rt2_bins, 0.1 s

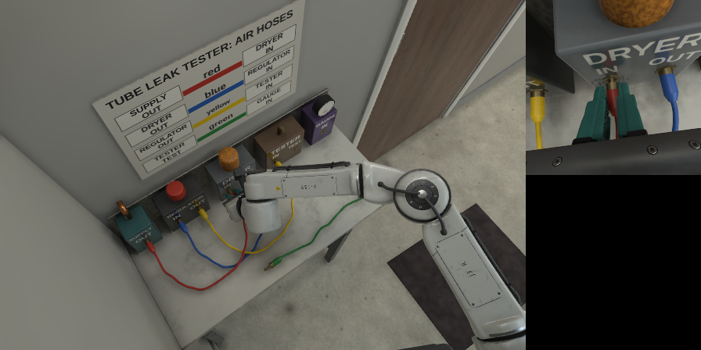R 1022 156 61, 65 -1 -76, -1 -100 0, 14. Camera 626 328 1041, 37 -25 -90, -58 -82 -1

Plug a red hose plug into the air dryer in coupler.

0 129 128 128 128 128 128 255
